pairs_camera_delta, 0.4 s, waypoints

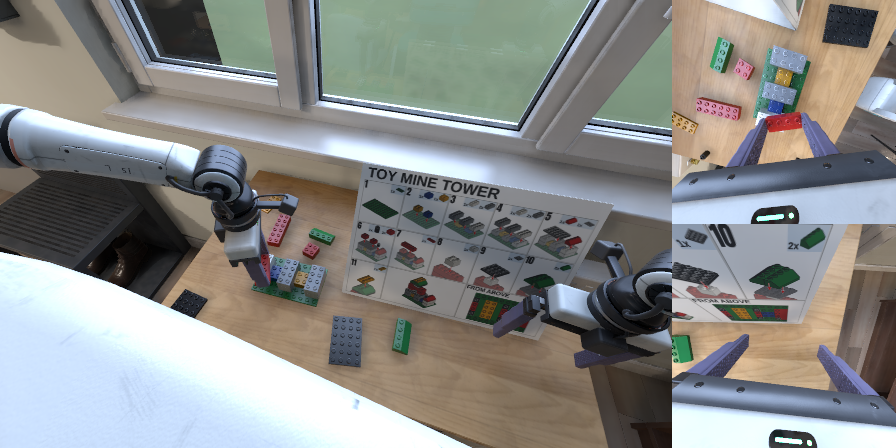R 375 222 492, 0 61 79, 93 30 -23, 128. L -156 91 569, 0 61 79, 17 78 -61, 62. Base. Head 22 52. Camera 591, 0 -61 -79

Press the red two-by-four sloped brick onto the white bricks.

R: position x=+0 y=+0 z=+0 | L: position x=-9 y=-18 z=+22 rotation rx=+0.4 ry=+14.0 rz=+18.1 grip=-11 | base forward=+0 left=+0 turn_left=+0.0
